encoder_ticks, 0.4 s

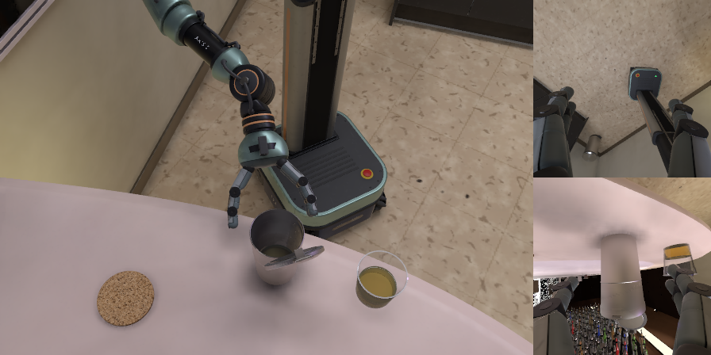R joints -22 54 112 -9 -38 -20, 531 -488 83, 86 -27 -43, 31 95 2, 124, tips 0 -71 145, 12 69 147, -12 70 146. L joints 12 118 140 -62 78 -47, 313 325 300, 0 0 -100, 0 -100 0, 126, tips 0 75 145, 12 -74 147, -12 -74 147. Torso joints 868. Camera 899 -676 840, -49 24 -84, 45 89 -1
1800,2661,3322,1951,1618,1818,124,0,-71,145,12,69,147,-12,70,146,2182,3390,3635,1340,2930,1519,126,0,75,145,12,-74,147,-12,-74,147,868

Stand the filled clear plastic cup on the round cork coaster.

2026,2359,3376,2058,1280,1477,124,0,-71,145,12,70,147,-12,70,146,2178,3399,3634,1343,2923,1515,126,0,75,145,12,-74,147,-12,-74,147,868
